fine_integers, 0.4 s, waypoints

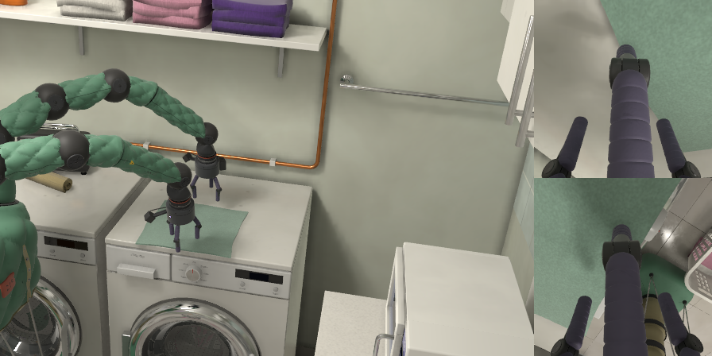R 517 359 892, 0 21 -98, 87 -49 -11, 78. L 516 669 899, 0 19 -98, 0 -98 -19, 80. Camera 999 -1273 1916, -13 89 -43, 98 17 6
51698,35880,89228,-25583,-14759,-1493,7845,51577,66851,89866,-29545,-40,30,8029

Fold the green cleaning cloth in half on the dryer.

52393,35558,85603,-25407,-14919,-1607,7843,51686,66812,86610,-29437,-217,21,8029
